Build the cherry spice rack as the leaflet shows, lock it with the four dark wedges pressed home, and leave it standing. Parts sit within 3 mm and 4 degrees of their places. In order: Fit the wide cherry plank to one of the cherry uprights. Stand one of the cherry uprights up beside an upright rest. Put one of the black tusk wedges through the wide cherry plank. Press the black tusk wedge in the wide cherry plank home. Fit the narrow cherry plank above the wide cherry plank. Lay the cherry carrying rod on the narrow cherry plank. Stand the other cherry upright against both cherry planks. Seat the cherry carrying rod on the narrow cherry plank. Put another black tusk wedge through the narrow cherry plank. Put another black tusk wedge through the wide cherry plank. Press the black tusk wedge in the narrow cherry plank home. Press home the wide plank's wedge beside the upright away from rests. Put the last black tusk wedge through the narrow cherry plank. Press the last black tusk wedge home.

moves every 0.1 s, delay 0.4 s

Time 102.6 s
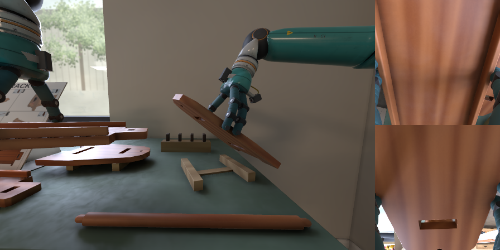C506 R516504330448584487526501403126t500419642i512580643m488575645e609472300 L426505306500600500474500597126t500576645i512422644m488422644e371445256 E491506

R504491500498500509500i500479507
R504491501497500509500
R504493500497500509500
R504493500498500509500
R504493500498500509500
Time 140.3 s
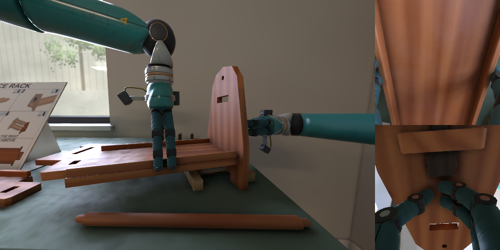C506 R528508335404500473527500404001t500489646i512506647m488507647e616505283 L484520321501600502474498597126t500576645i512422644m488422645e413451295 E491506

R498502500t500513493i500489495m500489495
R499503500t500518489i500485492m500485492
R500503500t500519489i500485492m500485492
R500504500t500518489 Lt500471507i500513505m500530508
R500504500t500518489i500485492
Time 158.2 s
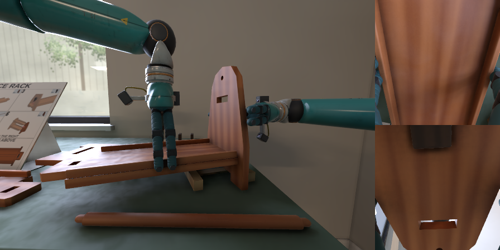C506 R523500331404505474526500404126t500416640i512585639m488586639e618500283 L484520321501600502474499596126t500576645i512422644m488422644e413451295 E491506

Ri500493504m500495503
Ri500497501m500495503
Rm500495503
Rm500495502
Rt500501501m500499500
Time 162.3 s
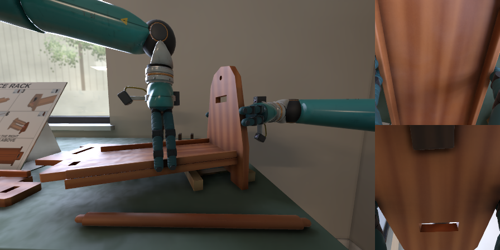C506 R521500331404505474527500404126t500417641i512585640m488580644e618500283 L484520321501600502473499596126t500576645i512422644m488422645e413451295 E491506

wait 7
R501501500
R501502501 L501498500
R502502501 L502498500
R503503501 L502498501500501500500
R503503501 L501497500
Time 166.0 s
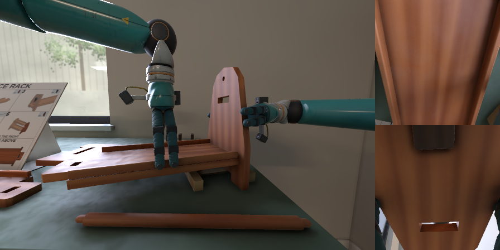C506 R524504331404505473527501404126t500420642i512582641m488577644e619502283 L485523320501600502474499596126t500591635i512411637m488411637e415454294 E491506

L498475500t500488508i500512508m500512508
L495481499t500488506i500514506m500514506
L486482496t500490503i500514503m500514503
L477482493t500492501i500506501e479487487
L466484491i500504500
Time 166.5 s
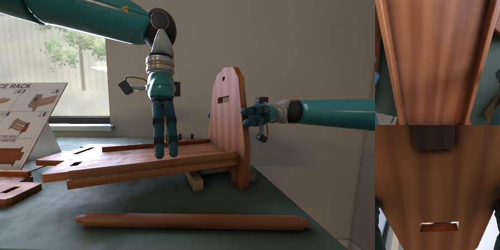C506 R524504331404505473527501404126t500420642i512582641m488577644e619502283 L485514320501600502474499596126t500579643i512422645m488421644e415451293 E491506

L458488490t500497500
L454493490t500500501i500504500m500503501
L453497491500502501500t500494504i500510502m500509502
L452501493499504501500t500498500i500499500m500501500
L451504495499505501500t500493501i500503501m500504501
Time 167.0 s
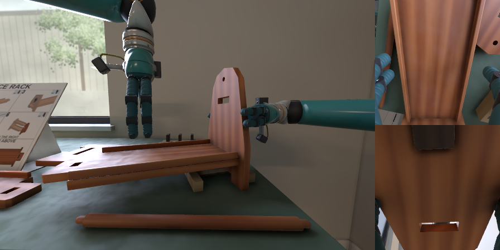C506 R523501332404505474526501404126t500420642i512582641m488577644e618500283 L467504317501600502474498597118t500569646i512433647m488434646e400443286 E491506

L451506497499505500500t500501498i500496499m500495499
L450506498500506500500e472504467
L450506498500506501500
L451506499499506501500i500498499
L451506498499506501500
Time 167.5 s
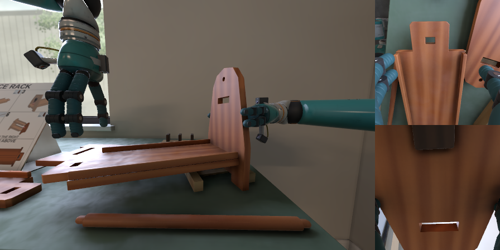C506 R523501332404505474526501404126t500420642i512582641m488577644e618500283 L443505314501600501481499598109t500564647i512437648m488438648e381446271 E491506

L451506497500505501500
L450506496500505501500
L448506497499506500500
L449506498499506500500
L451507499500505501500
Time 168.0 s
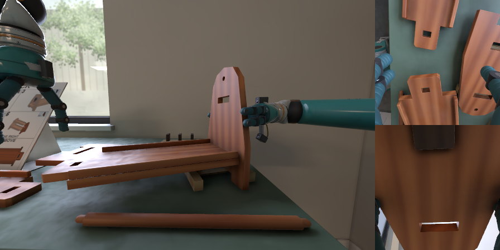C506 R523501332404505474526501404126t500420642i512582641m488577644e618499283 L416508312500600501492499600116t500567646i512434647m488434647e369449253 E491506

L453510498500504501500
L454514496500504501500
L459516493
L466515492
L476512494
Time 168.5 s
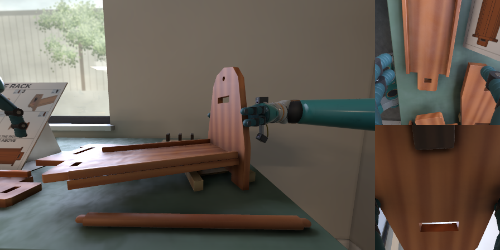C506 R524504331404505473527501404126t500420642i512582641m488577644e620502283 L390515309500600500501500600116t500567646i512434647m488434647e365454239 E491506

L485508496
L493504498
hold
hold
hold
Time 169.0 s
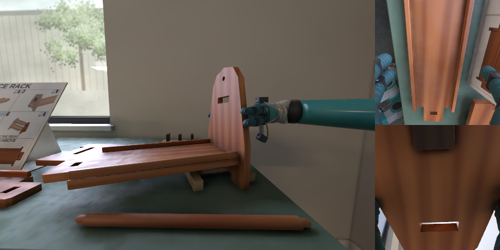C506 R524504331404505473527501404126t500420642i512582641m488577644e620502283 L373522306500600500503500600116t500567646i512434647m488434647e364455232 E491506

hold
L501504500t500499500
L501509500t500495501i500503501m500503501
L500515500t500498500i500502500m500502500
L500520500t500496501i500504501m500503501
L501522501t500491501i500507501m500507501
L502522501t500487502i500510502m500509502
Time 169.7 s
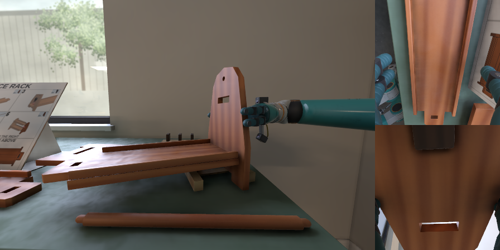C506 R524504331404505473527501404126t500420642i512582641m488577644e619502283 L373523306500600500503500600115t500566646i512434647m488434647e364455232 E491506

L501517501t500504499i500498499m500497499
L500511499t500509498m500495499e501499503
Rt500531509i500481507m500477507 L500505500t500510497m500494498
Lt500504499m500498499
Lt500500499
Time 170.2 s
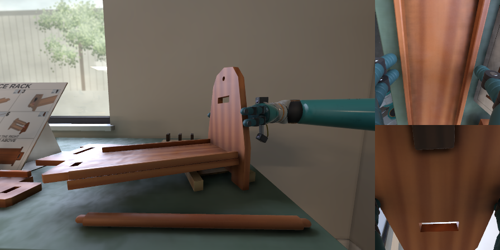C506 R524504331404505473527501404126t500420642i512582641m488577644e620502283 L373534306500600500503500600098t500557647i512442648m488442648e364457234 E491506

L500500500t500499500
Lt500492500i500505500m500504500
Lt500494500m500505500
Li500505500m500505500
Lt500498500i500505500m500505500
Li500506500m500505500
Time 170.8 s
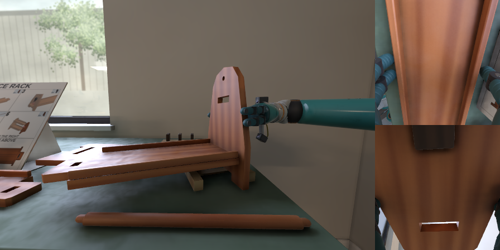C506 R524504331404505473527501404126t500420642i512582641m488577644e620502283 L373536306500600500503500600110t500564645i512437646m488437647e364456235 E491506

Lt500498500i500506500m500505500
Lt500497500i500501500m500501500
Lt500496501i500504501m500504501
Lt500484502i500513501m500512501
Lt500473500i500523500m500522500
Lt500470499i500525500m500524500
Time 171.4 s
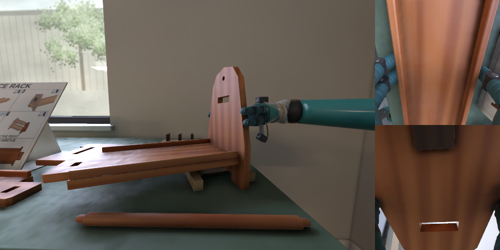C506 R524504331404505473527501404126t500420642i512582641m488577644e620502283 L373536306500600500503500600098t500559645i512444646m488444646e364456235 E491506

Lt500469498i500526499m500525499
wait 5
L501498500
L501496501
L501493501
L501489501
L500486500
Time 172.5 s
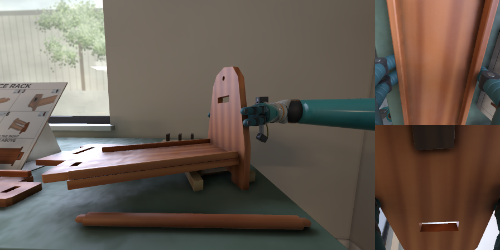C506 R524504331404505473527501404126t500420642i512582641m488577644e620502283 L373535306500600500503500600094t500556646i512446647m488446647e364456234 E491506

L500484501
L501484501
Ri500482507 L501486501
L500491501
hold
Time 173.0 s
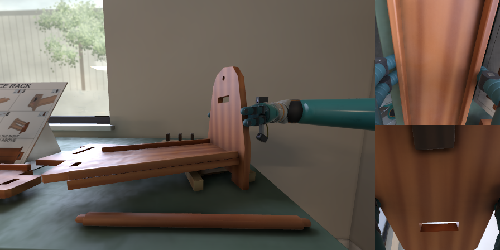C506 R524504331404505473527501404126t500420642i512582641m488577644e620502283 L373530306500600500503500600094t500556646i512446647m488446647e364455234 E491506

L501499500
hold
hold
L500496500
L501492501
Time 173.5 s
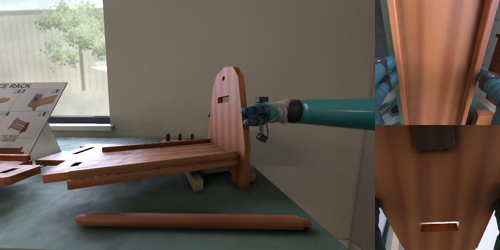C506 R524504331404505473527501404126t500420642i512582641m488577644e620502283 L373527306500600500503500600094t500556646i512446647m488446647e364455233 E491506

L502487501
L503484501
L503479501
L504476501
L508476500500499500500
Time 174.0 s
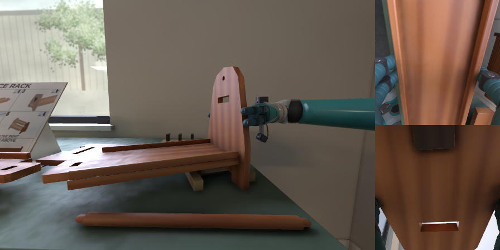C506 R524504331404505473527501404126t500420642i512582641m488577644e620502283 L373524306500600500503500600094t500556646i512446647m488446647e364454233 E491506

L513478500500498500500
L516479500500498500500
L517480500500498500500
L519483500500497500500
L523485500500497500500
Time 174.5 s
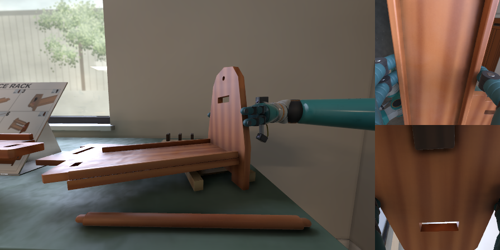C506 R524504331404505473527501404126t500420642i512582641m488577644e620502283 L377512306500600500502500600094t500556646i512446647m488446647e364453233 E491506

L526487499499496500500
L528488499499496500500
L528489499500496500500
L528490499500496500500e504494509
L528489500500495500500
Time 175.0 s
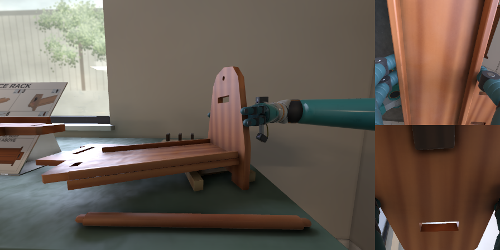C506 R524504331404505473527501404126t500420642i512582641m488577644e620502283 L388504306499600500496500600094t500556646i512446647m488446647e365451235 E491506

L529488500500495500500
L529488500500496500500
L529489499500496500500
L529489500500495500500
L529490500500495499500
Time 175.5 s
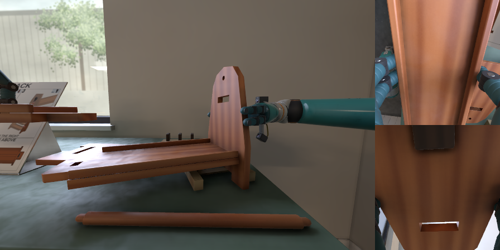C506 R524503331404505473527501404126t500420642i512582641m488577644e620502283 L405498306499600500486500599094t500556646i512446647m488446647e367449241 E491506

L529490499500496499500
L529490499500496500500
L529491500500497500500e511491517
L530493501500497500500
L529494503500497500500
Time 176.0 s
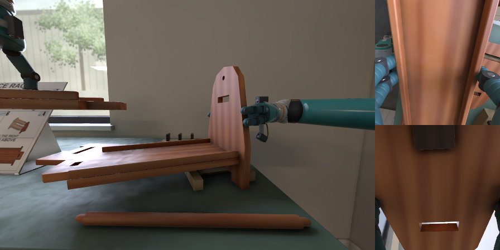C506 R524503331404505473527501404126t500420642i512582641m488577644e620502283 L419493305499600500479499598094t500556646i512446647m488446647e371447249 E491506

L529494504
L529494505500499500500
L529496506500499500500
Ri500483507m500476507 L528498506
L527499507e517494517
